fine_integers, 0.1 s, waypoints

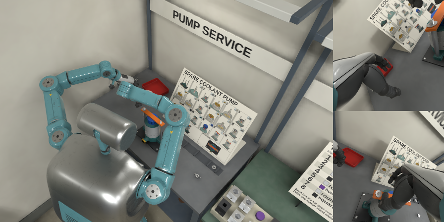R 500 56 233, 10 10 -99, 81 -58 2, 19, tips 16 20 107, 18 65 108, 6 44 67. L 582 223 173, 1 0 -100, -81 59 -1, 66, tips 15 -6 125, 24 -87 125, 7 -87 125. Base. Camera -255 -453 1240, 58 30 -76, 48 -88 3
50027,5632,23283,-27442,-14118,-2055,1909,1649,2032,10664,1802,6503,10782,607,4378,6747,58171,22318,17286,-14190,27955,-37,6642,1528,-573,12456,2406,-8723,12512,655,-8708,12531,0,0,0

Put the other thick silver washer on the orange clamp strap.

50108,3397,24283,-27540,-14118,-1979,3347,1496,1219,11093,1631,7785,10715,607,4381,7296,58178,22298,17306,-14191,27955,-34,6728,1529,-594,12458,2403,-8743,12511,652,-8728,12533,3,-11,-2
